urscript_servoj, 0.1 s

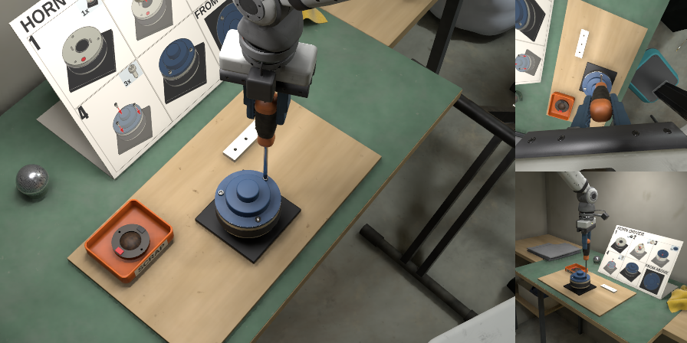R joints -26 25 107 0 49 -113, 513 218 246, 0 0 -100, -66 -75 0, 29. Torso joints 587. Camera 0 494 1014, 48 -24 -84, -45 -89 1
servoj([-0.4496, 0.4281, 1.8653, -0.0035, 0.8465, -1.9735])
rq_move(188)
set_torso([0.587])

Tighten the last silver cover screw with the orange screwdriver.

servoj([-0.4493, 0.4347, 1.8645, -0.0041, 0.8418, -1.6767])
rq_move(255)
